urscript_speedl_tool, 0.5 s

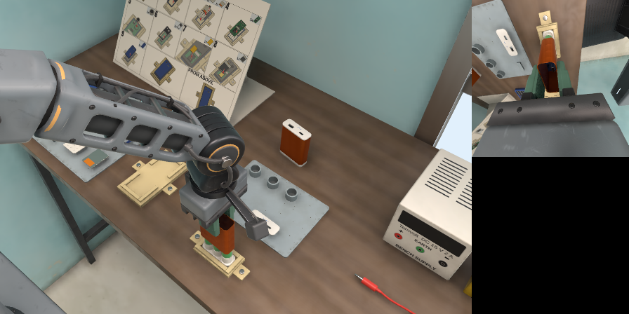R -36 603 395, 0 100 1, -66 0 -75, 24. Camera 732, -1 75 66, 100 1 0

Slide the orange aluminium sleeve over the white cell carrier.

speedl(in_tool([0.002, -0.001, 0.050, 0.00, 0.00, 0.00]), a=5)
rq_move(205)
